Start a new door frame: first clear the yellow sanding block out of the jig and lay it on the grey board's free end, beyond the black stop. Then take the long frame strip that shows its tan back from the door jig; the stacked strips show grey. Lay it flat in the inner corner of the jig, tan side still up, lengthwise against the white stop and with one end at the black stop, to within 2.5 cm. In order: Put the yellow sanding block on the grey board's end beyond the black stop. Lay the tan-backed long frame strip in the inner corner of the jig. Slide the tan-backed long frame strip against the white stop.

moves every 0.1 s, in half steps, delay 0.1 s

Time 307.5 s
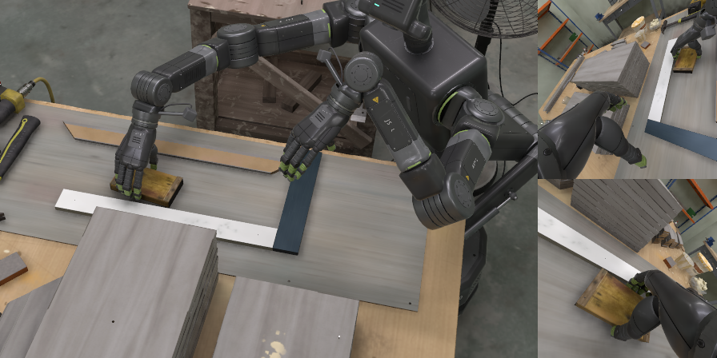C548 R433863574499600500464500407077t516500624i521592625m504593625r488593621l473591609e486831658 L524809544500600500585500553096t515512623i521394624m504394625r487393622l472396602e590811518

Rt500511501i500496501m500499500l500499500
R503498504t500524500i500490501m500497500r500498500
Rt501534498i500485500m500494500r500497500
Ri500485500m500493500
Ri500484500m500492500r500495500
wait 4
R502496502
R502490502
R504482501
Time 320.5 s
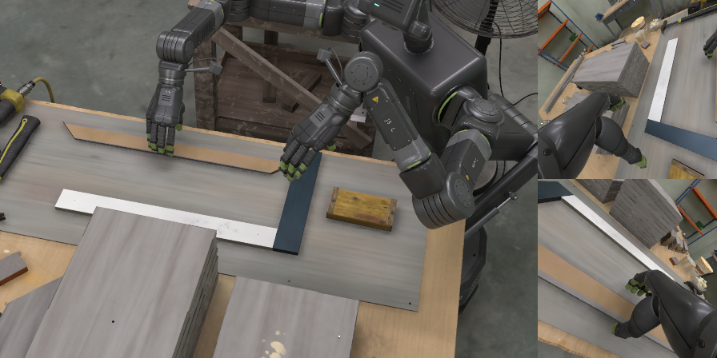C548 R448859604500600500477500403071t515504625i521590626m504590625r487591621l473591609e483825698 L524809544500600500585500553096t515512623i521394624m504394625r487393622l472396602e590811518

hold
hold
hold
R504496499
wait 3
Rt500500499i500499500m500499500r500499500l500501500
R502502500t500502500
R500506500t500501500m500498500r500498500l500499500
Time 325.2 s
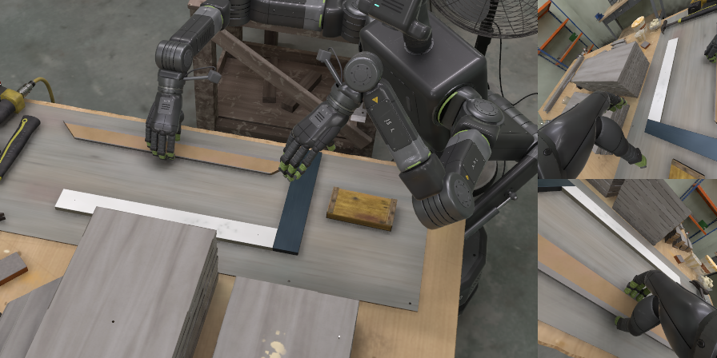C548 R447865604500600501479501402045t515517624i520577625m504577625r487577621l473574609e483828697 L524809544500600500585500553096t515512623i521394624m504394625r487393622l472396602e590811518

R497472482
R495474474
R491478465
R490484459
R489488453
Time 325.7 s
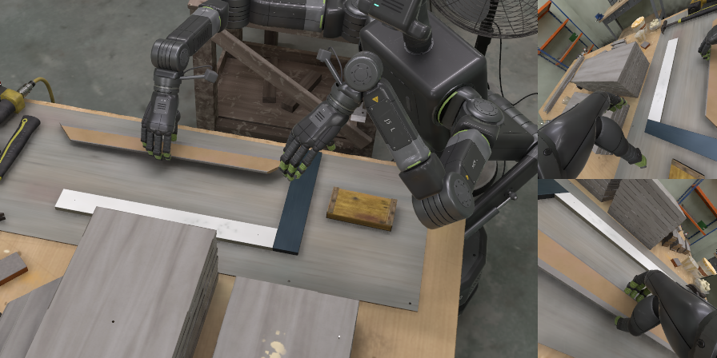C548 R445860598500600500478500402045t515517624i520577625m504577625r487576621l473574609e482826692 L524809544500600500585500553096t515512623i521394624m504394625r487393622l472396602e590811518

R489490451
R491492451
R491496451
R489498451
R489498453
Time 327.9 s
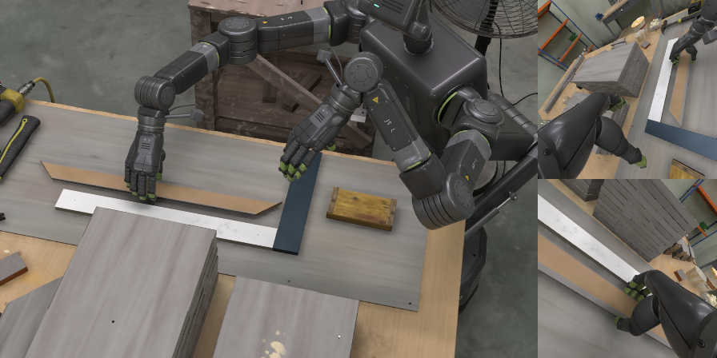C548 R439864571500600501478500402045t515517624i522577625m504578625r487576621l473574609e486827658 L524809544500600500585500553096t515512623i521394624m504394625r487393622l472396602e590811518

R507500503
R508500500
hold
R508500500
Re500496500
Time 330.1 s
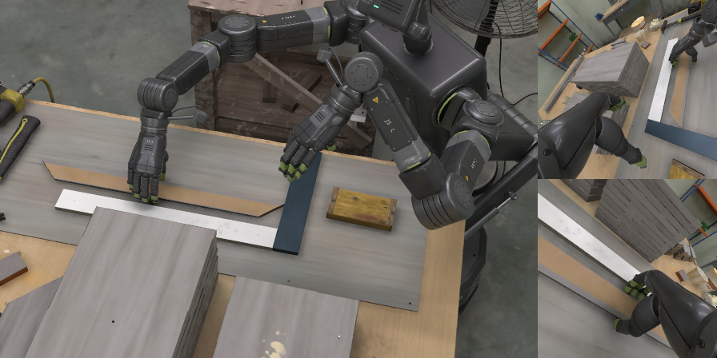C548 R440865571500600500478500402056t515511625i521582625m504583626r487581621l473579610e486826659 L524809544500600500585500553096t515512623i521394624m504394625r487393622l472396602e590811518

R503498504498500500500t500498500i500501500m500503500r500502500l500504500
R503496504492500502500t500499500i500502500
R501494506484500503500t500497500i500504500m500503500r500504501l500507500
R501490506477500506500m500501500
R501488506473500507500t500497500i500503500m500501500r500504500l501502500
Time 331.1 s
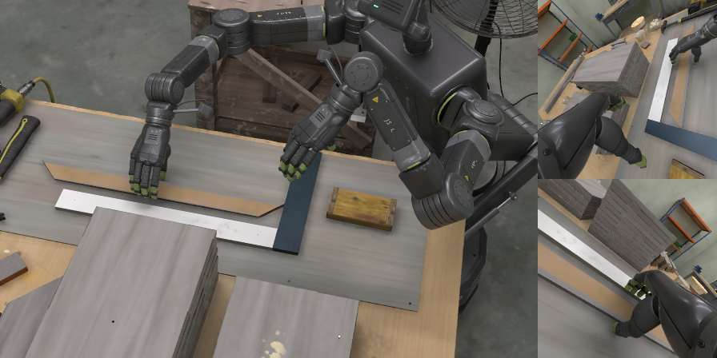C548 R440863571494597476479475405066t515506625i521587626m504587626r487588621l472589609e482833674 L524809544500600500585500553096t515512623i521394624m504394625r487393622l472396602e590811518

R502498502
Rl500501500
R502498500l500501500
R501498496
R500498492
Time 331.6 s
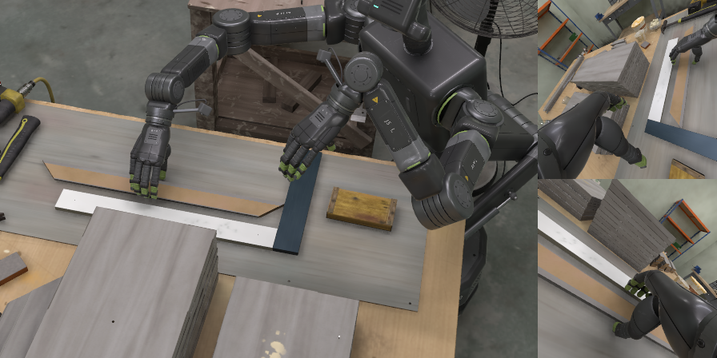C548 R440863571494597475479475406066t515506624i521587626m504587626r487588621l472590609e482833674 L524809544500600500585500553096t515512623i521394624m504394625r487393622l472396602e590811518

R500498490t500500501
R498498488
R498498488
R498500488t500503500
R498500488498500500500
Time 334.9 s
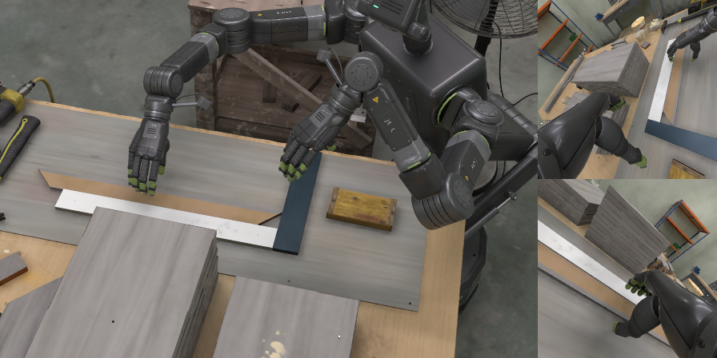C548 R440856571494597476479475405069t515506625i521590626m504590626r487591621l472592608e482830674 L524809544500600500585500553096t515512623i521394624m504394625r487393622l472396602e590811518

R515438558508500498500t500491500i500507500m500507500r500507500l500506497
R515438556507500497500t500496500i500503500m500503500r500503500l500503499
R515440558507500497500t500493500i500507500m500507500r500507500l500506497
R514446554507500497500t500497500i500503500m500504500r500504500l500502499
R514454550506500499500t500493499i500507499m500508500r500506500l500506497
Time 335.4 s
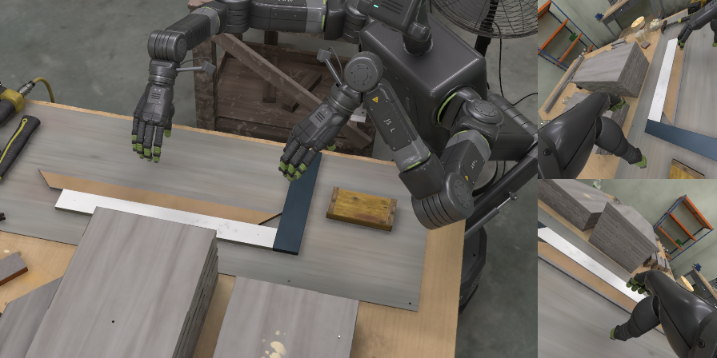C548 R443841585496598482478481404086t515496625i521598626m504597626r487598621l472598606e482823684 L524809544500600500585500553096t515512623i521394624m504394625r487393622l472396602e590811518

R512462542506500499500t500494498i500506498m500507499r500505500
R510472533r500505500l500504498
R508482521504500499500m500502500
Ri500503499
R503494504
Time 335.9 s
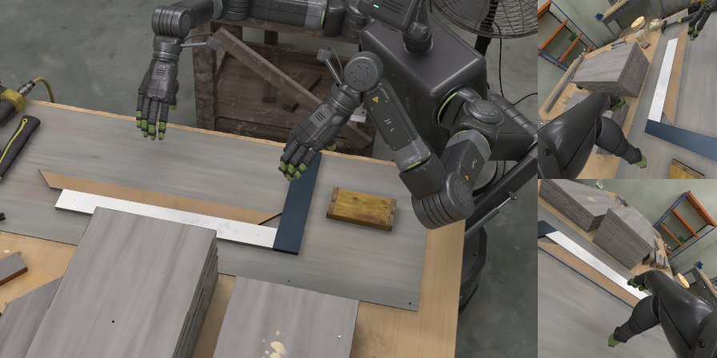C548 R446834595496599486478485404096t515488623i521602625m504606625r487606621l472604602e482819690 L524809544500600500585500553096t515512623i521394624m504394625r487393622l472396602e590811518

Rt502499500
Rt500499500
Rt501500500
Rt499500500
hold
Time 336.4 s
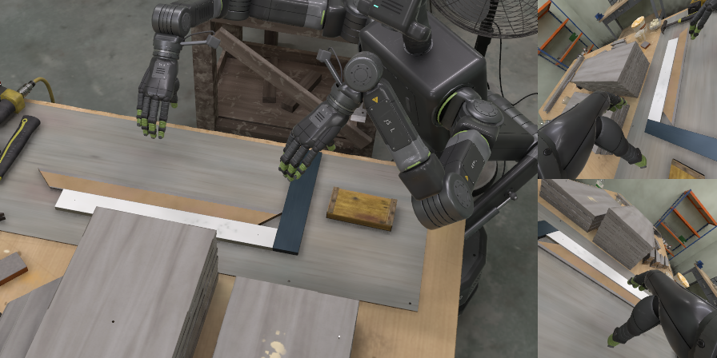C548 R446833595496599486478486403096t516488623i521604625m504606625r487606621l472604602e482819690 L524809544500600500585500553096t515512623i521394624m504394625r487393622l472396602e590811518

hold
hold
hold
hold
hold
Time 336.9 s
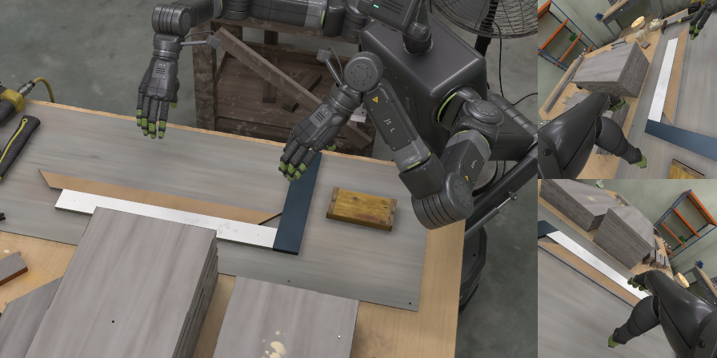C548 R446833595496599486478486403096t515487623i521604625m504606625r487606621l472604602e482819690 L524809544500600500585500553096t515512623i521394624m504394625r487393622l472396602e590811518

hold
hold
hold
hold
hold
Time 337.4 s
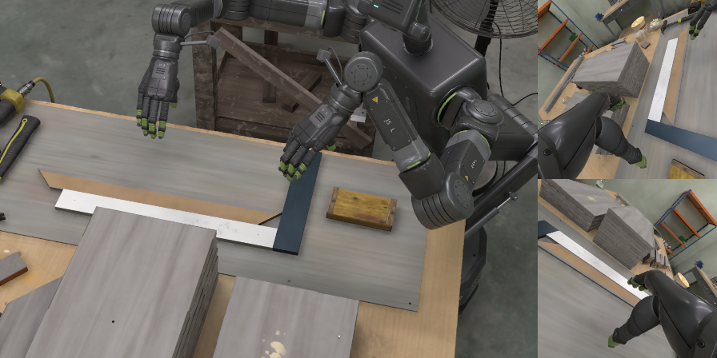C548 R446833595496599486478486403096t515487623i521604625m504606625r487606621l472604602e482819690 L524809544500600500585500553096t515512623i521394624m504394625r487393622l472396602e590811518

done
